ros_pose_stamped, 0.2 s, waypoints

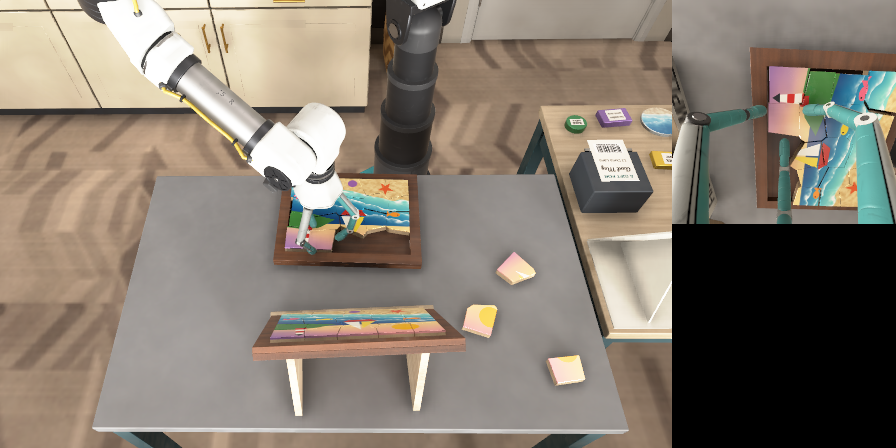R 267 -425 859, 0 0 -100, -47 88 0, 55, tips 0 -34 199, 31 18 199, -28 17 200. Base. Camera 767 -687 1734, -48 29 -83, 53 85 -2
pose: {position: {x: 0.2670, y: -0.4248, z: 0.8595}, orientation: {x: 0.240, y: -0.971, z: -0.001, w: 0.002}}
gripper: {position: 0.0555}
thumb: {thumb_x: 0.0000, thumb_y: -0.0341, thumb_z: 0.1993}
index: {index_x: 0.0309, index_y: 0.0183, index_z: 0.1993}
middle: {middle_x: -0.0277, middle_y: 0.0169, middle_z: 0.1997}
base: {forward: 0.0000, left: 0.0000, turn_left: 0.000}

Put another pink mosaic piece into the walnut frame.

pose: {position: {x: 0.2666, y: -0.4243, z: 0.8652}, orientation: {x: 0.240, y: -0.971, z: -0.001, w: 0.001}}
gripper: {position: 0.0553}
thumb: {thumb_x: 0.0000, thumb_y: -0.0344, thumb_z: 0.1993}
index: {index_x: 0.0303, index_y: 0.0181, index_z: 0.1992}
middle: {middle_x: -0.0272, middle_y: 0.0168, middle_z: 0.1997}
base: {forward: -0.0002, left: 0.0000, turn_left: 0.000}
